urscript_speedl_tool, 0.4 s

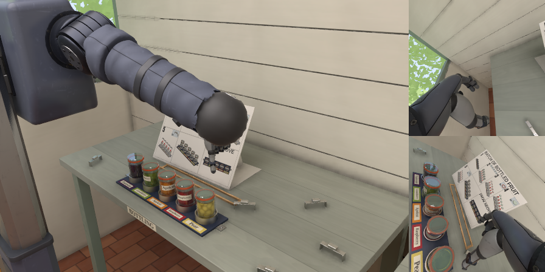R -2 525 1021, 0 100 0, 3 0 100, 65, tips 15 -9 124, 15 98 125, 6 44 75, -10 40 66, -21 39 60. L -508 380 1499, 0 100 0, -36 0 -93, 69, tips 16 -5 125, 23 -88 125, 7 -89 126, -10 -40 66, -21 -39 60. Base. Camera 700, -2 40 92, 100 6 0

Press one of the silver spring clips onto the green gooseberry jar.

speedl(in_tool([-0.176, -0.009, 0.125, -0.09, -0.01, 0.17]), a=5) # right
rq_move(143) # right
set_thumb([0.000, 0.009, -0.001]) # right
set_index([0.003, -0.038, -0.042]) # right
set_middle([0.000, 0.000, 0.000]) # right
set_ring([0.000, 0.000, 0.000]) # right
set_little([0.000, 0.000, 0.000]) # right
speedl(in_tool([0.000, 0.000, 0.000, 0.00, 0.00, 0.00]), a=5) # left
rq_move(72) # left
set_thumb([0.000, 0.000, 0.000]) # left
set_index([0.000, 0.000, 0.000]) # left
set_middle([0.000, 0.000, 0.000]) # left
set_ring([0.000, 0.000, 0.000]) # left
set_little([0.000, 0.000, 0.000]) # left
set_base([0.000, 0.000, 0.000])
